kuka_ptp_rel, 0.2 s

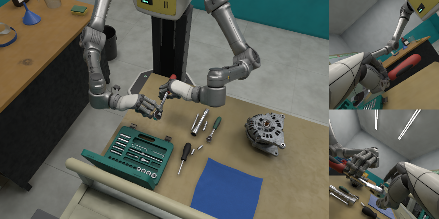R joints 57 6 -32 58 119 -57 -75, 656 226 168, -11 80 -59, -3 59 80, 37, tips 13 14 134, 16 88 135, 6 47 80, -11 43 72. L joints 21 47 -5 105 118 -79 -58, 543 231 158, 0 -57 -82, 0 82 -57, 7, tips 16 -37 134, 24 -61 135, 7 -60 135, -12 -59 132. Torso joints 681. Camera 1195 484 993, -55 -22 -80, -38 92 1

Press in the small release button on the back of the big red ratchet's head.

R: PTP_REL {A1 0.77, A2 -2.06, A3 0.73, A4 -3.61, A5 -0.13, A6 -0.97, A7 -1.80}
R: GRIP(37.8)
L: PTP_REL {A1 0.00, A2 0.00, A3 -0.02, A4 0.08, A5 -0.04, A6 0.05, A7 0.07}
L: GRIP(0.6)
L: SET_thumb({thumb_x -1.1, thumb_y 0.3, thumb_z 0.1})
